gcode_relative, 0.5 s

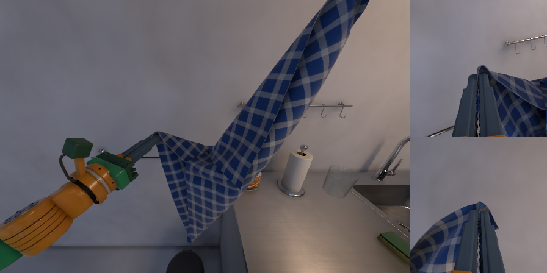R 402 -232 1648, 87 37 33, 30 -93 23, 2. L 471 136 1375, 92 -39 11, -38 -92 -8, 2. Head 0 25. Camera 145 0 1536, 91 0 -42, 0 -100 0

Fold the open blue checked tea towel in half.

T1 G91 G1 X0.9 Y-100.6 Z-52.8 A10.5 B9.8 C-14.4 S0.0
T2 G91 G1 X28.9 Y-11.9 Z37.1 A-0.5 B3.9 C-0.4 S2.9
